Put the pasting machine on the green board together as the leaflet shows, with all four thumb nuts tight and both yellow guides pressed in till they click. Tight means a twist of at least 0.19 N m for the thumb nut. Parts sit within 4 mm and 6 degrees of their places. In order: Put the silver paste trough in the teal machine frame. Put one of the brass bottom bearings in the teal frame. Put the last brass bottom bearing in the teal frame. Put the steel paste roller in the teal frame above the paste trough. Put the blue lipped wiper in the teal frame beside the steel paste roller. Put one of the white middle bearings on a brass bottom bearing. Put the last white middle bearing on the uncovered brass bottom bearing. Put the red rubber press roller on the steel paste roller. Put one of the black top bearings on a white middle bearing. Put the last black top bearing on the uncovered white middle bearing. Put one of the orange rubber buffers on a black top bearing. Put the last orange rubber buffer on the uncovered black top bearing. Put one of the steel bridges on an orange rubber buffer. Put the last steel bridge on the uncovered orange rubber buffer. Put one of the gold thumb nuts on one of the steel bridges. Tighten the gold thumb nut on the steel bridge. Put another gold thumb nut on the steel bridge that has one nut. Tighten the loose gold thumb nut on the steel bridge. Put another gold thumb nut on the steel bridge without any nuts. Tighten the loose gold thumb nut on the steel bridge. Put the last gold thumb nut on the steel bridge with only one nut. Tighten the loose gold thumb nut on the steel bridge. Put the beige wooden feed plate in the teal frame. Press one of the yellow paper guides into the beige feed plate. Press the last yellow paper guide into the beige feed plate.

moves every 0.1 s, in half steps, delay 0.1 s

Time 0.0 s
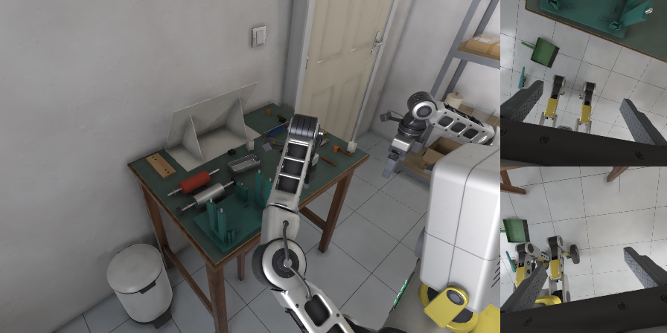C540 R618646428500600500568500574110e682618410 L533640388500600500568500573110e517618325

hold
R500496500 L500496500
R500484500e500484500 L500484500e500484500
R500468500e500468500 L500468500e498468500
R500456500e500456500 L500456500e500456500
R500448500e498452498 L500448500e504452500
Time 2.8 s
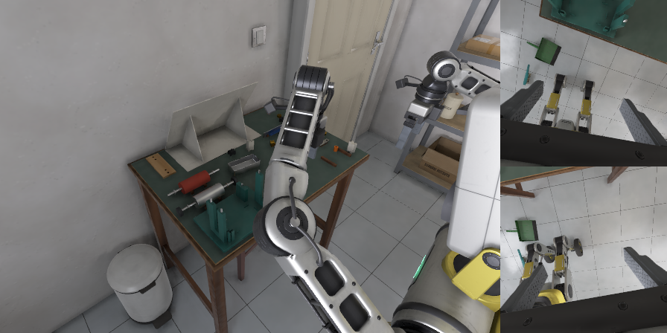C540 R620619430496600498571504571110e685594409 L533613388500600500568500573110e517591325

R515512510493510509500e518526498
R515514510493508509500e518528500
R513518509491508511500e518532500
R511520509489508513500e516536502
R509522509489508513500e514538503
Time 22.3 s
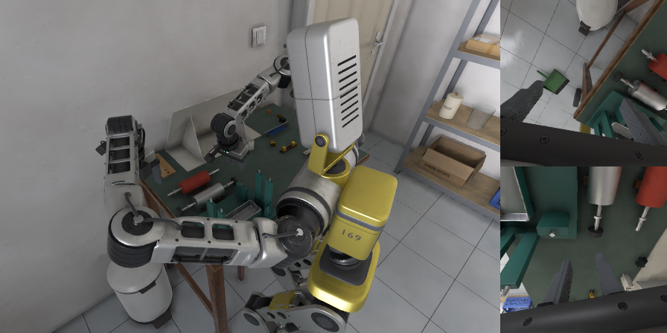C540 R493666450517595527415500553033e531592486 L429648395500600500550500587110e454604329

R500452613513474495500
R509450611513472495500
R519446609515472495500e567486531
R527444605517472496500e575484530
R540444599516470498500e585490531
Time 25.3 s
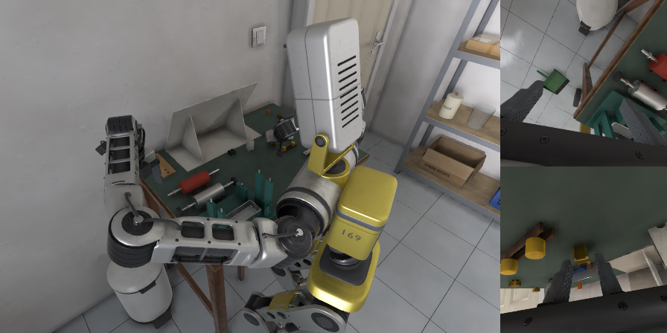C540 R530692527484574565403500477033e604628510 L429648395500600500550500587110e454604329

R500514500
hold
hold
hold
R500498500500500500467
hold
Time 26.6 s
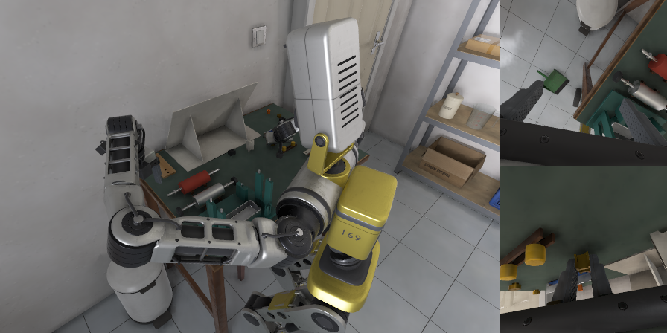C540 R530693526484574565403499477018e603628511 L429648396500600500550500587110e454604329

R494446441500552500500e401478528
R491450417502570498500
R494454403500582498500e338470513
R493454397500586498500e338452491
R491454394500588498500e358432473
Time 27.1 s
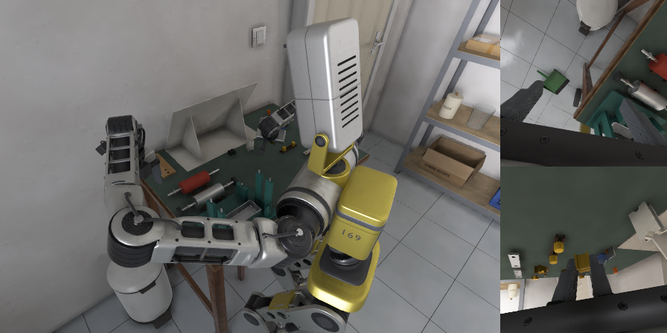C540 R528679507521575563406499533018e577622515 L429648396500600500550500587110e454604329

R489454392502588498500e383422462
R489454390502588498500e407416450
R487454388500588500500e429420446
R484452386500588502500e452444457
R482454385500588500500e469468471
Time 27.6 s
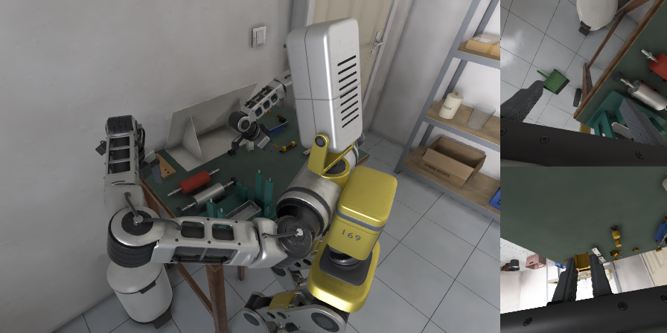C540 R526667478560574529458499591018e548603504 L429648395500600500550500587110e454604329

R480456385500588500500e482480480
R478456385500588500500e493486489
R476454385500588500500
R474456387498586500500
R471462394498582500500e515500508
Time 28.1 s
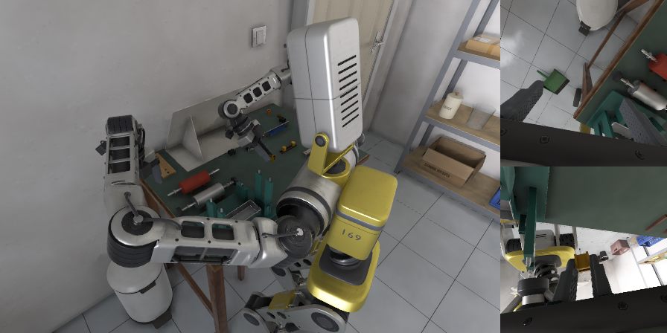C540 R521656450564575482528499596018e544596499 L429648395500600500550500587110e454604329

R475478415498568500500e512522517
R482496438498550498500e506534521
R489520467498528500500e498540518
R495534489500510500500e495534512
R498526498
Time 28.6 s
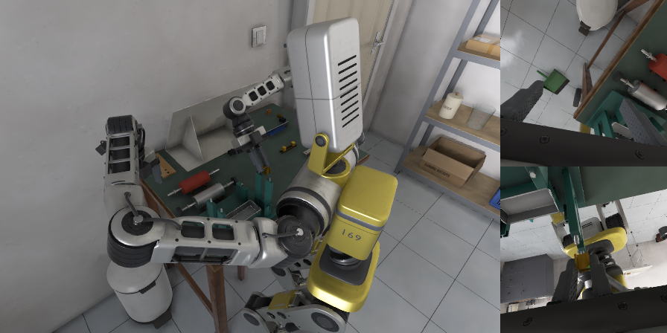C540 R516653431546574452573500569018e546601502 L429648395500600500550500587110e454604329

hold
hold
hold
R500506500498502500500
R498512500
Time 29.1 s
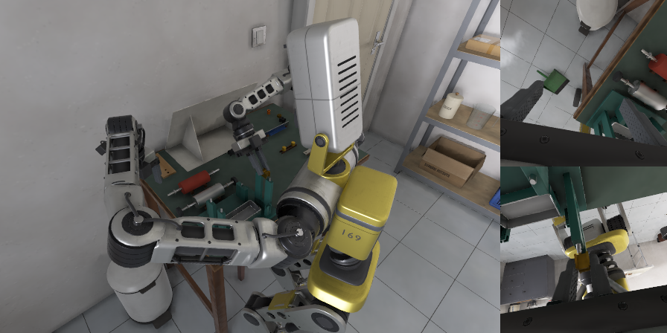C540 R516656430546574451573500569018e545603503 L429648395500600500550500587110e454604329

R498514502
R500510500
R500506500
hold
hold
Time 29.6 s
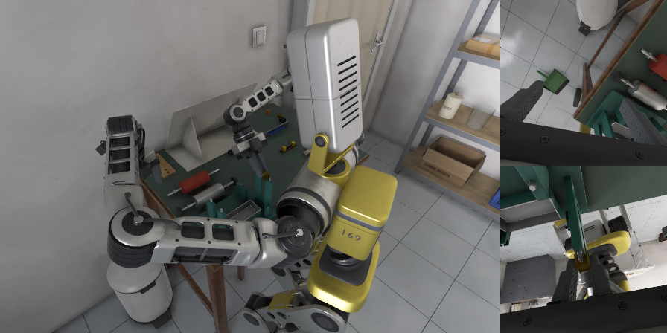C540 R515658430546574450573500568018e545605503 L429648395500600500550500587110e454604329

hold
R500522500
R500546500
R500562500
R500568500e486528501
R500572500e484526498
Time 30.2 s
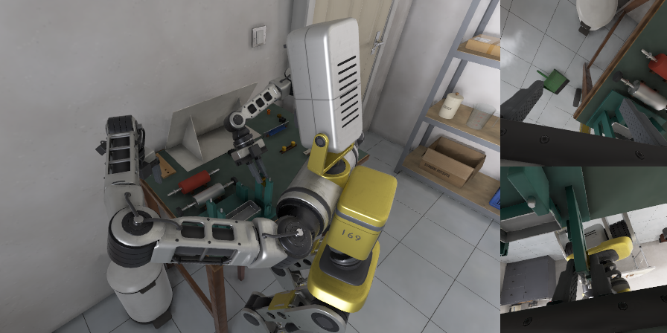C540 R515667430546574450573500568018e543609504 L429648395500600500550500587110e454604329

R500568500
R500556500
R500542500
R500530500
R500518502
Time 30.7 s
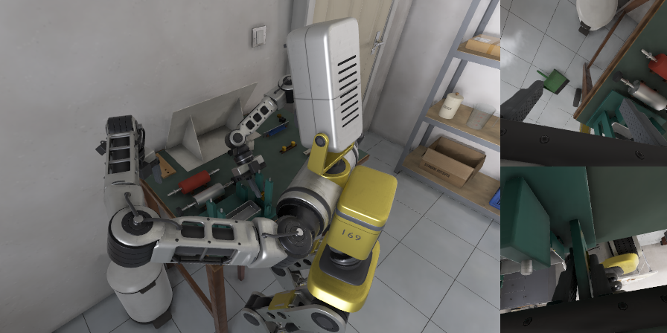C540 R515683430546574450573500568018e539616503 L429648395500600500550500587110e454604329

R500508500
R500502500
hold
hold
R500500500500500500515
R500500500500500500509
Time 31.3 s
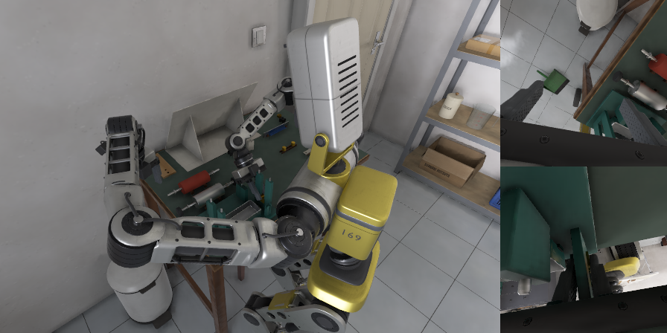C540 R516686430546574450573500568018e539618503 L429648395500600500550500587110e454604329

hold
hold
hold
hold
R500474500 L500510480
R500444500 L500522458
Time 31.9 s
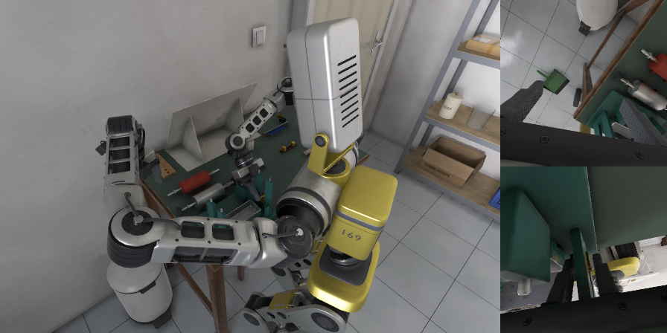C540 R516685430546574450573500568027e539618503 L429648395500600500550500587110e454604329

R500414500e518452500 L499534432
R500392500500500500506 L499542413
R500380500 L498548403
R500378500 L498550403
R500378504500498500500 L500548405
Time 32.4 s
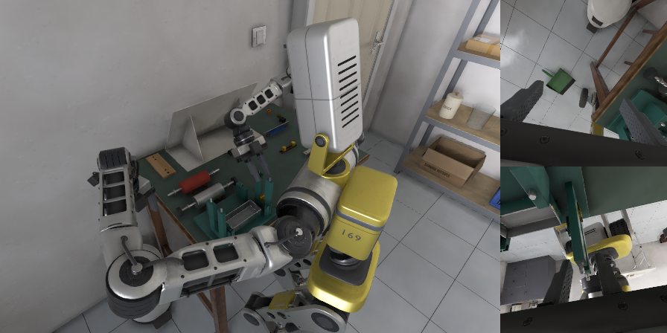C540 R515662430545574451573500568033e544606504 L429657377500600500550500587110e458611311

R501384514502494502500e515466493 L499544409
R503406549509484509500e520474498 L499534430
R503434585514474516500e528478503 L501524454
R504472613518464520500e537484508 L500512478
R505506627520460524500e543498514 L499504492
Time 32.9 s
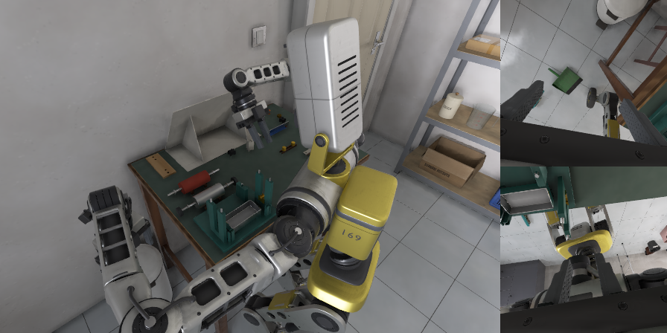C540 R516634443544582463563501578033e551597503 L429668355500600500550500587110e467619295

R502524631519458528500
R502526631517456530500e556516524
R501528629515456532500e571500515
R501528629513456531500e577500512
R505528627509456531500e577520516
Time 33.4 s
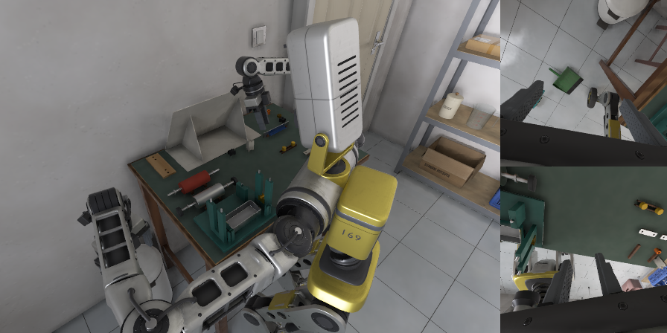C540 R517640478528595490528501596033e566598508 L429668355500600500550500587110e468620295

R509530626505452529500
R517532622503448526500
R524532619502446522500
R536534614501442514500
R549538608501436508500
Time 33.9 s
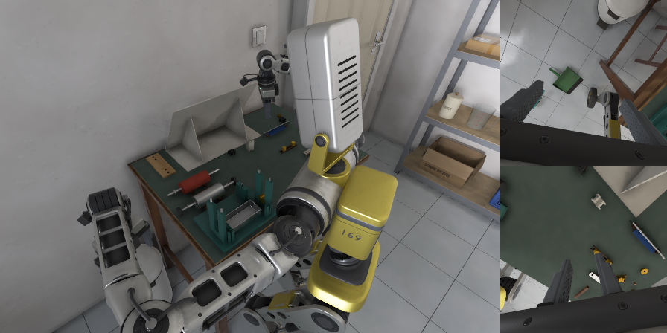C540 R521647510506600500482501598033e586609512 L428668355500600500550500587110e467620295

R568540598504430498500
R586542585509426487500
R602542563521426476500
R612542542531426469500
R620538529542428468500
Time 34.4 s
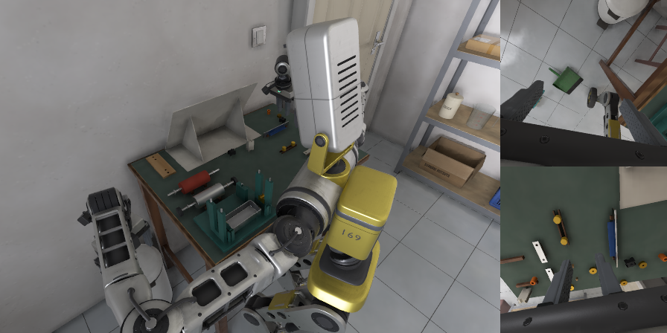C540 R539656531510599511431500572033e602621511 L428668355500600500550500587110e467620295

R619536520547430471500
R607540515548436479500
R595546512548442487500e625560376
R570562507537456492500e603520380
R544582505523474494500e567496412
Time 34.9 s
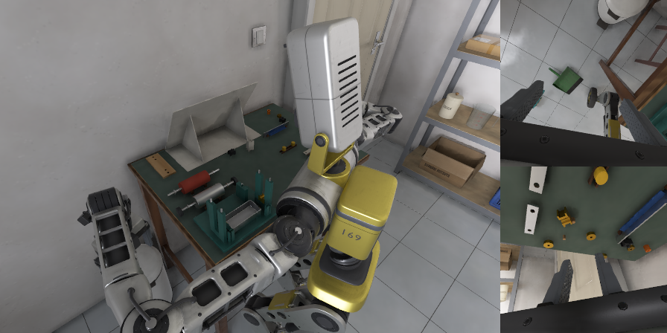C540 R571669537508579561401499514033e632639490 L429668355500600500550500587110e467619295

R520582502510488497500e531498455
R506566499
R502538498
R500514500500500500500
hold
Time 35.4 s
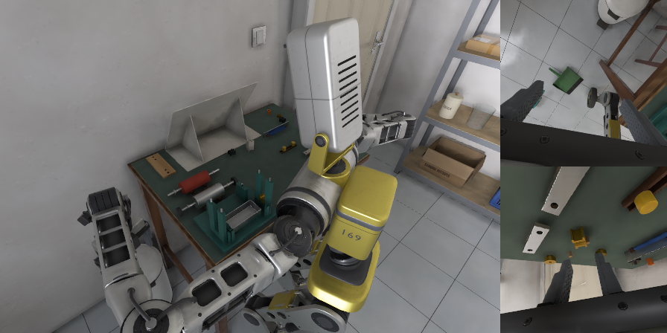C540 R575685537504574567400500505033e641638479 L428668355500600500550500587110e467620295

hold
R500516500
R502532500498498502500
R502536500
R502534498e498502502
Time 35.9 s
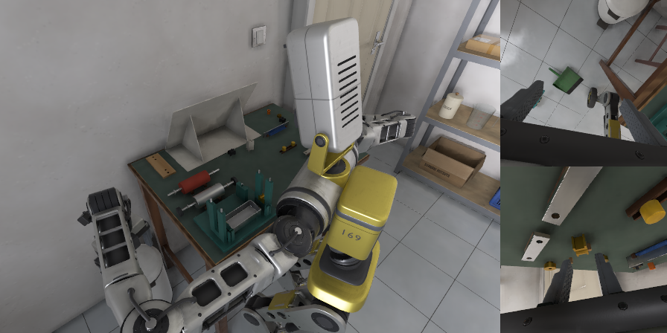C540 R575689537503574567400500504033e641638479 L428668355500600500550500587110e467620295

R500530500e498504504
R500524500e498504504
Re496502504
R500504500
hold
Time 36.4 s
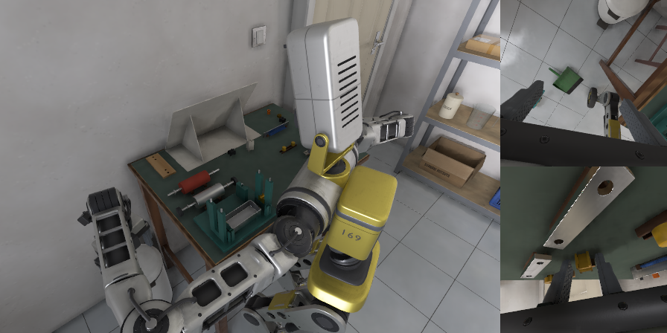C540 R575696537503575567400500504033e641638479 L428668355500600500550500587110e467620295

hold
R500500500500500500467
hold
hold
hold
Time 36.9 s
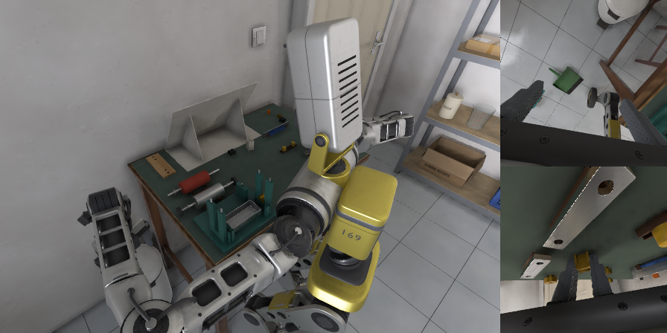C540 R575696537502575567400500504018e641638479 L428668355500600500550500587110e467619295

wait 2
R489486489494506499500
R476472475488514501500
R458466459482524502500
R445468444473534505500e440498576
R431466430467540509500e416488588
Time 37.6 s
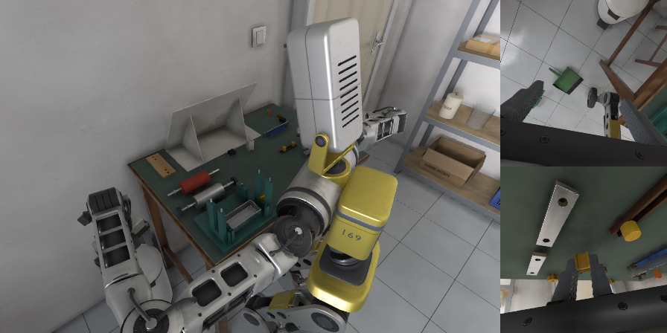C540 R569690530510581557402499517018e636638486 L429668355500600500550500587110e467619295

R421462423465544510500e404468589
R418460419465546512500e404454576
R416462417466548517500
R416462417468548521500
R414460417472548521500
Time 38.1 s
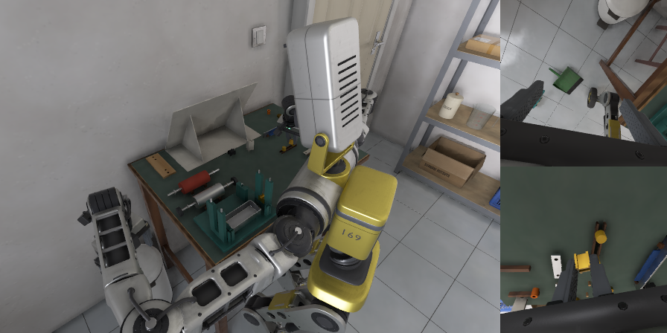C540 R550681511516595527415499552018e612629507 L428668355500600500550500587110e467619295

R414460417476548522500
R414460417482548520500
R418460415486548517500
R421460413491548513500e415446507
R425460412495548508500e404436498
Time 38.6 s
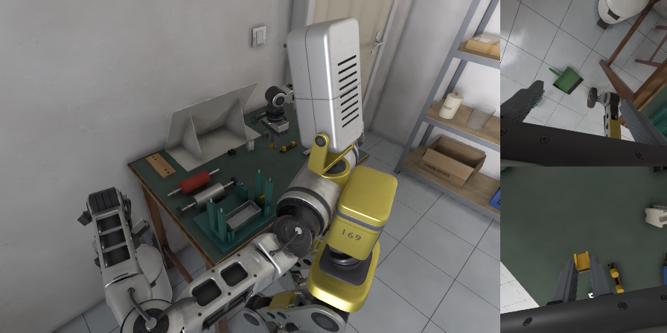C540 R526669486504600503449500586018e592616513 L429668355500600500550500587110e467619295

R429460410498548504500
R433460409500546500500
R435460407501546494500
R439460405499546488500e385440450
R444462404500546484500e390446436
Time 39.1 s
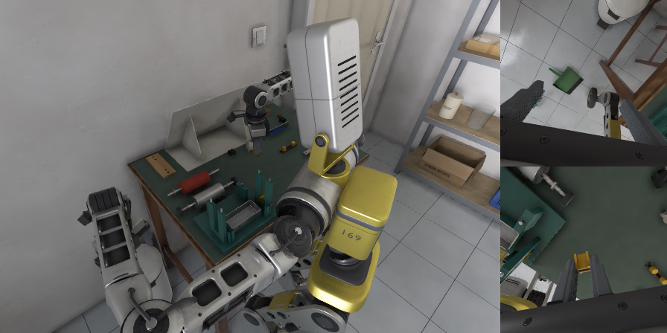C540 R510660464505600501485499599018e563600508 L429668355500600500550500587110e467620295

R448462400498544478500e395458429
R452462399495542473500e401470423
R454462397493542471500
R457464395491544469500
R455468391487544469500
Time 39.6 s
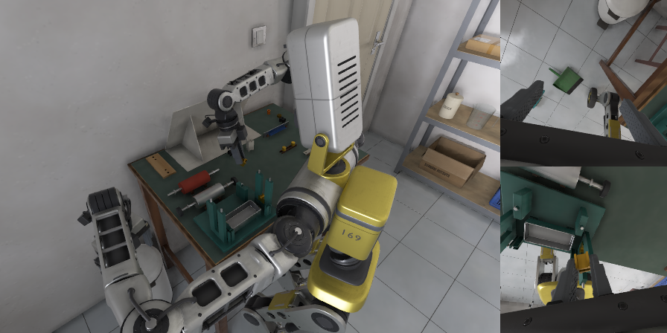C540 R495648434529595491530500595018e536590488 L428668355500600500550500587110e467620295

R453472389483544470500
R451482388481544472500e434546443
R453496391479542472500e432578455
R458526403480538476500e441600470
R464552422484532482500e458594480
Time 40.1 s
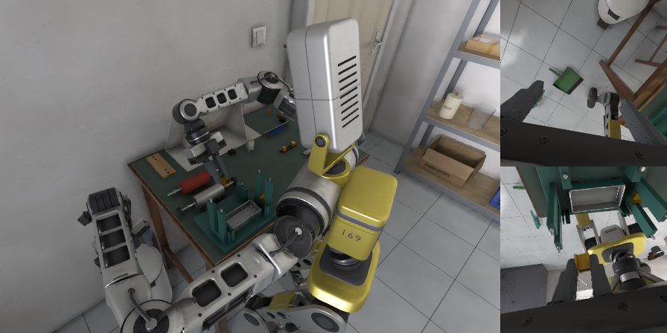C540 R483644404546580462564499576018e516600471 L428668355500600500550500587110e467620295

R478560456489520491500
R492552485
R498532500
hold
hold
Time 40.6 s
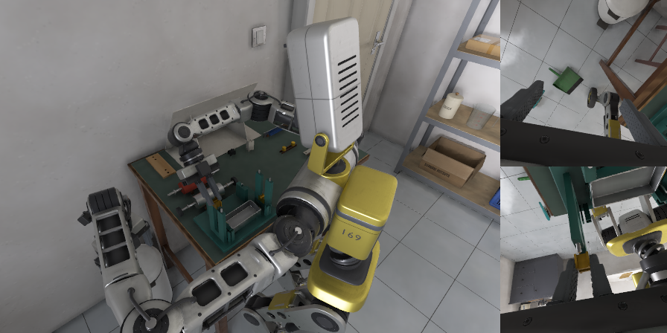C540 R479656396546575452573499568018e510615468 L428668355500600500550500587110e467619295

hold
R498504500498500502500
R498510500
R498512502
R500510502
R500508500
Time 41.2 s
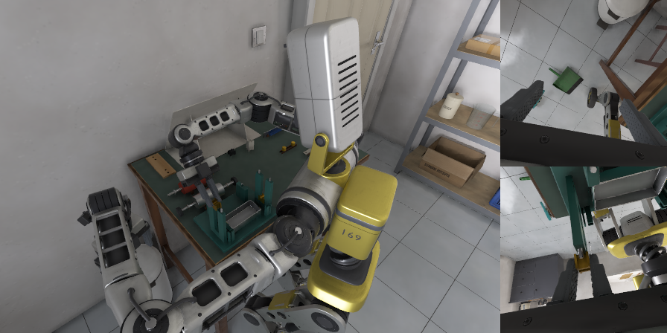C540 R479657396545575451573501568018e510616469 L428668355500600500550500587110e467619295

R500508500
hold
hold
hold
R498522500
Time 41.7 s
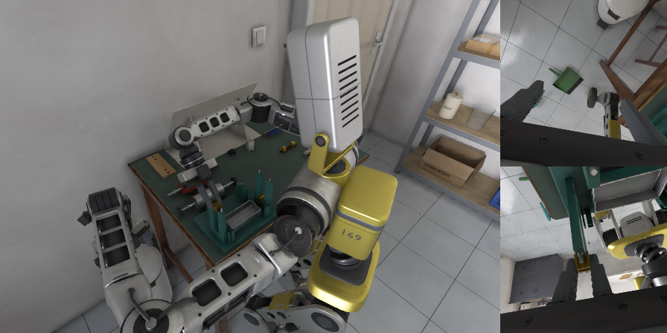C540 R479659396545575451573500568018e510617469 L429668355500600500550500587110e467619295

R498546500
R498564500
R498570500e498530500
R498572500e498530498
R498570500e498534498 Le500498500
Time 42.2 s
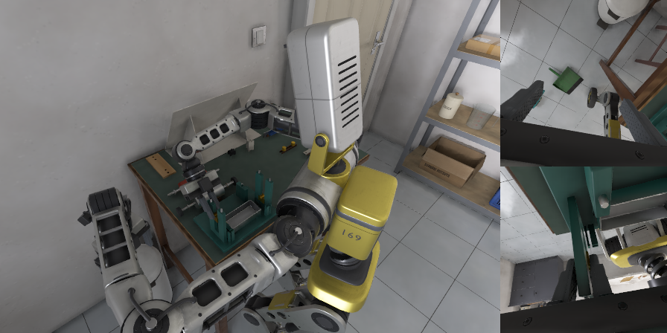C540 R479673396545575451573500568018e509623469 L429668355500600500550500587110e467620295

R498558500e500528498
R498544500
R498530500
R498518500
R498510500
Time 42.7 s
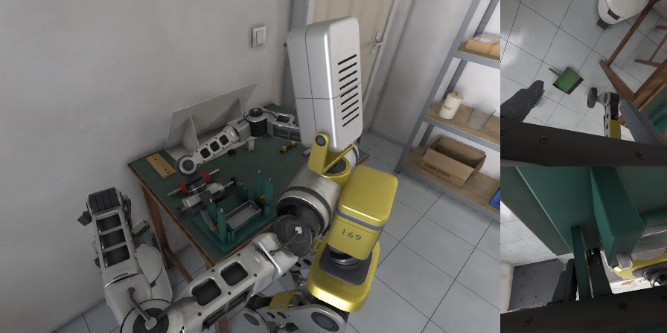C540 R479685396545575451573500568018e509630468 L429668355500600500550500587110e467619295

hold
hold
R498504500500500500514
R498504500500500502509
hold
hold
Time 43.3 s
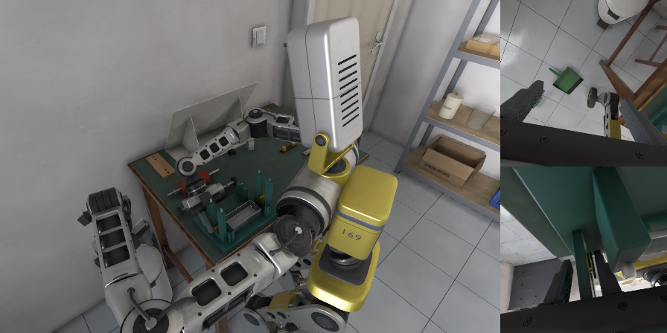C540 R478686396545574451573501568028e509631468 L428668355500600500550500587110e467619295

hold
hold
R498474504
R493446509502500500500
R473428527504498502500
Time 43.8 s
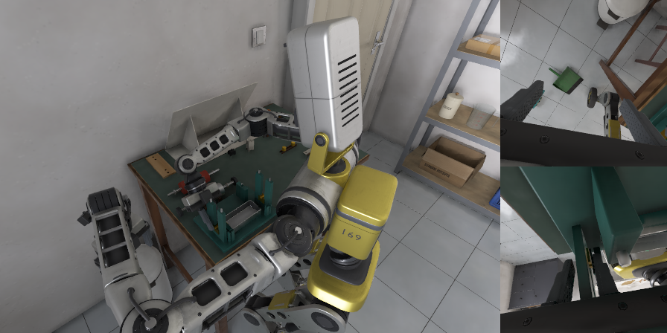C540 R478684396545575451573501568027e509630468 L428668355500600500550500587110e467619295

R451420547504494502500
R445418565506488505500
R452422575507482507500
R478440594509472511500e503454492
R507464611510462515500e517458528 L502500504500498500460
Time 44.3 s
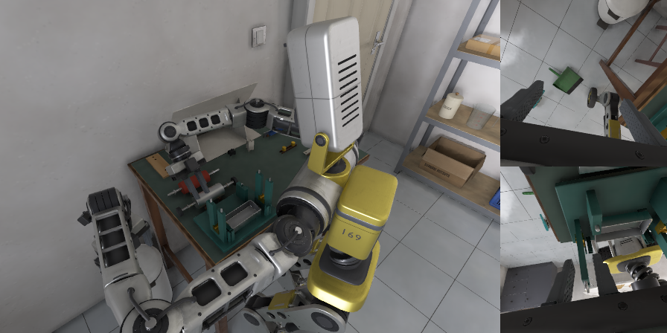C540 R466662412546579460565501576027e508620464 L428668355500600500550500587110e467619295

R536494618512456517500e533470566 L511502525500490500460
R557518612512454517490e547480587 L523502551500478500460
R567534606510452519500e559486595 L536506580500466500481
R572538602508452521500e569490594 L546508599500456500500
R572538600506452521500e577498588 L551508610500452500500e458472574
